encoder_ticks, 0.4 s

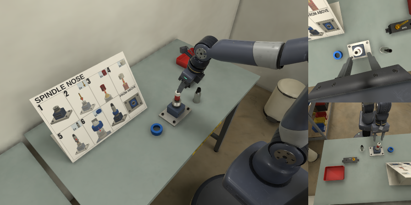R joints -11 14 92 -1 56 1, 492 86 186, 30 5 -95, 19 -98 1, 47. Torso joints 455. Base. Camera 66 616 800, 52 -44 -73, -65 -76 0
1917,2206,3097,2041,2689,2054,47,455,0,0,2048

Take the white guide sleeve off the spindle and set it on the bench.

1906,2257,3107,2046,2627,2050,47,455,0,0,2048
